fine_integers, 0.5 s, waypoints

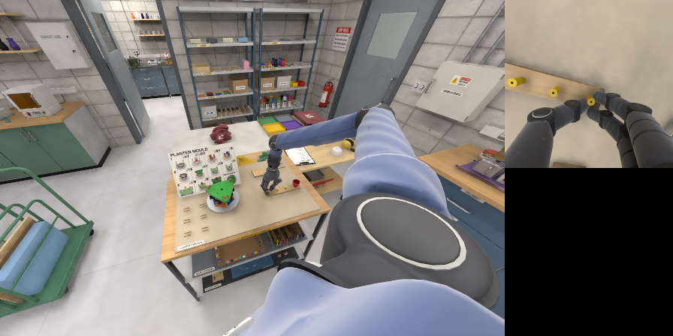R 612 -649 905, 1 6 -100, 19 98 6, 0, tips 0 -11 176, 15 16 178, -15 7 176. Base. Camera 119 -67 1748, 57 -50 -65, -66 -75 0
61230,-64939,90476,2972,31199,1007,35,0,-1147,17601,1517,1553,17824,-1517,723,17634,0,0,0

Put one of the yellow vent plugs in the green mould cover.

61233,-64953,92719,2971,31189,1010,0,0,-760,17460,1517,850,17622,-1517,766,17660,2,3,0
